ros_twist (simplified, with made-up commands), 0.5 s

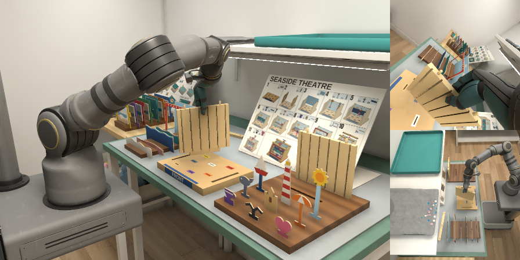R 478 80 199, 6 1 -100, 30 95 2, 7, tips 13 29 105, 17 48 105, 4 48 105. Base. Camera -119 -738 445, 55 79 -29, 82 -58 -2

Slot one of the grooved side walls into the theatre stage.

twist: {linear: {x: -0.043, y: 0.119, z: -0.010}, angular: {x: -0.02, y: -0.01, z: 0.54}}
gripper: {position: 0.000}
thumb: {thumb_x: 0.000, thumb_y: 0.000, thumb_z: 0.000}
index: {index_x: 0.000, index_y: 0.000, index_z: 0.000}
middle: {middle_x: 0.000, middle_y: 0.000, middle_z: 0.000}
cmd_vel: {linear: {x: 0.000, y: 0.000}, angular: {z: 0.000}}
